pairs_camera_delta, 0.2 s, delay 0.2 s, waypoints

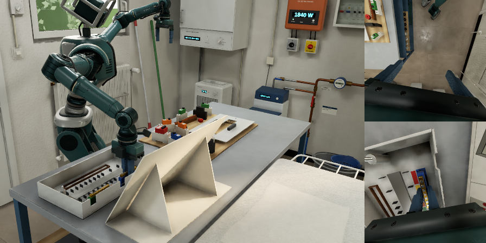R -192 184 1203, -3 94 34, 84 21 -50, 13. L -110 -493 2047, -4 94 33, -70 -26 67, 110. Base. Camera 624, 4 -94 -34

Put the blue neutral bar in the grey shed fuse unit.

R: position x=+0 y=+8 z=+3 rotation rx=+0.0 ry=+0.2 rz=+0.1 grip=-6 | L: position x=+0 y=+0 z=+0 rotation rx=+0.1 ry=+0.4 rz=+0.4 | base forward=+0 left=+0 turn_left=+0.0
